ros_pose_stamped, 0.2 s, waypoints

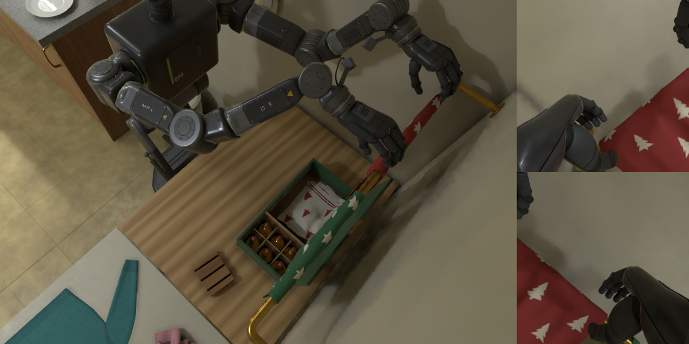R 690 33 1390, 57 0 -82, 82 12 56, 49, tips 15 15 125, 21 79 125, 4 79 125, -13 79 122, -28 81 109. L 689 261 1391, 56 0 -83, -82 12 -56, 49, tips 15 -15 124, 21 -79 125, 4 -79 126, -13 -79 122, -28 -81 109. Base. Camera 691 -448 2052, -23 35 -91, 75 66 7
right_pose: {position: {x: 0.6904, y: 0.0332, z: 1.3898}, orientation: {x: 0.632, y: 0.716, z: 0.197, w: 0.223}}
right_gripper: {position: 0.0491}
right_thumb: {thumb_x: 0.0147, thumb_y: 0.0148, thumb_z: 0.1245}
right_index: {index_x: 0.0213, index_y: 0.0788, index_z: 0.1253}
right_middle: {middle_x: 0.0042, middle_y: 0.0790, middle_z: 0.1253}
right_ring: {ring_x: -0.0130, ring_y: 0.0794, ring_z: 0.1215}
right_little: {little_x: -0.0276, little_y: 0.0810, little_z: 0.1091}
left_pose: {position: {x: 0.6894, y: 0.2612, z: 1.3911}, orientation: {x: -0.635, y: 0.714, z: -0.196, w: 0.221}}
left_gripper: {position: 0.0491}
left_thumb: {thumb_x: 0.0147, thumb_y: -0.0148, thumb_z: 0.1244}
left_index: {index_x: 0.0210, index_y: -0.0790, index_z: 0.1253}
left_middle: {middle_x: 0.0036, middle_y: -0.0790, middle_z: 0.1258}
left_ring: {ring_x: -0.0129, ring_y: -0.0795, ring_z: 0.1217}
left_little: {little_x: -0.0278, little_y: -0.0810, little_z: 0.1094}
base: {forward: 0.0000, left: 0.0000, turn_left: 0.000}

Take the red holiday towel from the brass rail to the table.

right_pose: {position: {x: 0.6972, y: 0.0335, z: 1.3803}, orientation: {x: 0.633, y: 0.717, z: 0.193, w: 0.219}}
right_gripper: {position: 0.0487}
right_thumb: {thumb_x: 0.0148, thumb_y: 0.0151, thumb_z: 0.1245}
right_index: {index_x: 0.0212, index_y: 0.0783, index_z: 0.1253}
right_middle: {middle_x: 0.0042, middle_y: 0.0791, middle_z: 0.1253}
right_ring: {ring_x: -0.0129, ring_y: 0.0793, ring_z: 0.1216}
right_little: {little_x: -0.0275, little_y: 0.0812, little_z: 0.1091}
left_pose: {position: {x: 0.6960, y: 0.2616, z: 1.3826}, orientation: {x: -0.633, y: 0.716, z: -0.193, w: 0.220}}
left_gripper: {position: 0.0487}
left_thumb: {thumb_x: 0.0149, thumb_y: -0.0152, thumb_z: 0.1244}
left_index: {index_x: 0.0209, index_y: -0.0782, index_z: 0.1254}
left_ring: {ring_x: -0.0128, ring_y: -0.0783, ring_z: 0.1218}
left_little: {little_x: -0.0277, little_y: -0.0815, little_z: 0.1093}
base: {forward: -0.0003, left: -0.0003, turn_left: 0.000}
